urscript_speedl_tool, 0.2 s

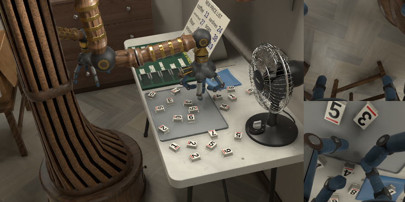R 151 982 1391, 0 100 0, 25 0 97, 38, tips 0 -28 177, 34 0 132, 0 29 179, -34 0 132. L -477 1207 1982, 0 100 0, 44 0 -90, 195, tips 0 110 179, 110 0 179, 0 -110 179, -110 0 179. Base. Camera 1774, -5 58 81, 100 8 0

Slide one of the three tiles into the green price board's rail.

speedl(in_tool([0.010, -0.004, -0.003, 0.00, 0.00, 0.00]), a=5) # right
rq_move(205) # right
set_thumb([0.000, 0.000, 0.000]) # right
set_index([0.000, 0.000, 0.000]) # right
set_middle([0.000, 0.000, 0.000]) # right
set_ring([0.000, 0.000, 0.000]) # right
speedl(in_tool([0.000, 0.000, 0.000, 0.00, 0.00, 0.00]), a=5) # left
rq_move(0) # left
set_thumb([0.000, 0.000, 0.000]) # left
set_index([0.000, 0.000, 0.000]) # left
set_middle([0.000, 0.000, 0.000]) # left
set_ring([0.000, 0.000, 0.000]) # left
set_base([0.000, 0.000, 0.00])
